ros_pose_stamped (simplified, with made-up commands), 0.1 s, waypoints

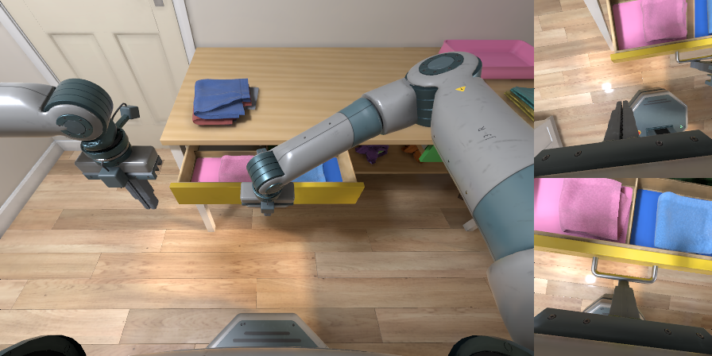R 485 -1 679, 21 -1 -98, 0 -100 1, 0. L 422 275 831, 0 0 -100, 0 -100 0, 2. Base. Head 0 52. Camera 129 2 1303, 61 0 -79, 0 -100 0
right_pose: {position: {x: 0.4853, y: -0.0007, z: 0.6794}, orientation: {x: 0.994, y: 0.000, z: 0.108, w: 0.003}}
right_gripper: {position: 0.0000}
left_pose: {position: {x: 0.4217, y: 0.2755, z: 0.8306}, orientation: {x: 1.000, y: -0.001, z: 0.001, w: 0.002}}
left_gripper: {position: 0.0024}
base: {forward: 0.0000, left: 0.0000, turn_left: 0.000}
head: {pan: 0.001, tilt: 0.909}

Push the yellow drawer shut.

right_pose: {position: {x: 0.5165, y: -0.0009, z: 0.6816}, orientation: {x: 0.993, y: 0.000, z: 0.118, w: -0.001}}
left_pose: {position: {x: 0.4222, y: 0.2760, z: 0.8306}, orientation: {x: 1.000, y: -0.003, z: 0.003, w: -0.001}}
left_gripper: {position: 0.0062}
base: {forward: -0.0005, left: 0.0005, turn_left: 0.000}
head: {pan: 0.001, tilt: 0.907}
